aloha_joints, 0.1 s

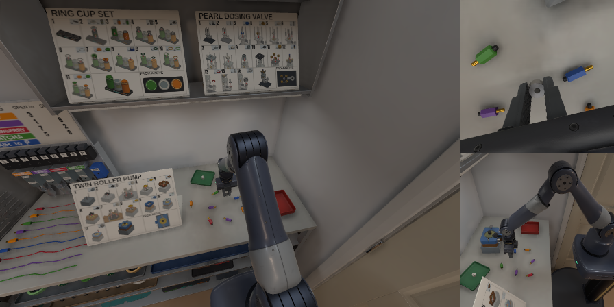R joints -5 55 78 0 47 4, 564 43 49, -1 0 -100, 3 -100 0, 19. Torso joints 586. Base. Camera 26 136 774, 77 -16 -62, -20 -98 0
[-0.086, 0.960, 1.362, -0.005, 0.825, 0.061, 0.18, 0.586, 0.000, 0.000, 0.000]

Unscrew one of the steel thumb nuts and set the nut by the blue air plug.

[-0.086, 0.969, 1.367, -0.004, 0.812, 0.092, 0.10, 0.586, 0.000, 0.000, 0.000]
